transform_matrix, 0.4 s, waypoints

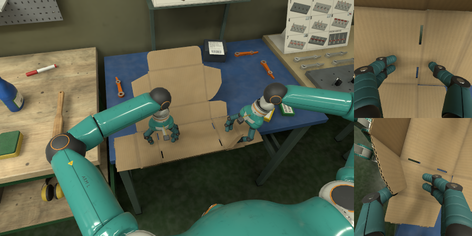R 455 -174 892, 7 34 -94, 92 34 19, 40, tips 0 -30 146, 12 27 147, -12 28 147. L 504 108 868, 1 -1 -100, -1 100 -1, 68, tips 0 42 145, 12 -42 146, -12 -46 146. Base. Camera 23 181 1608, 60 -17 -78, -23 -97 3
right matrix: -0.386 0.920 0.067 0.455 0.874 0.342 0.344 -0.174 0.294 0.191 -0.937 0.892; gripper: 0.040; thumb: 0.000 -0.030 0.146; index: 0.012 0.027 0.147; middle: -0.012 0.028 0.147
left matrix: -1.000 -0.011 0.011 0.504 -0.011 1.000 -0.005 0.108 -0.011 -0.005 -1.000 0.868; gripper: 0.068; thumb: 0.000 0.042 0.145; index: 0.012 -0.042 0.146; middle: -0.012 -0.046 0.146
base: 0.000 0.000 0.000

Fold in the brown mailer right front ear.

right matrix: -0.656 0.755 0.015 0.474 0.736 0.635 0.233 -0.128 0.167 0.164 -0.972 0.905; gripper: 0.039; thumb: 0.000 -0.028 0.146; index: 0.012 0.028 0.147; middle: -0.012 0.027 0.147
left matrix: -1.000 -0.008 0.005 0.502 -0.008 1.000 0.018 0.110 -0.005 0.018 -1.000 0.857; gripper: 0.071; thumb: 0.000 0.044 0.146; index: 0.012 -0.044 0.147; middle: -0.012 -0.044 0.146
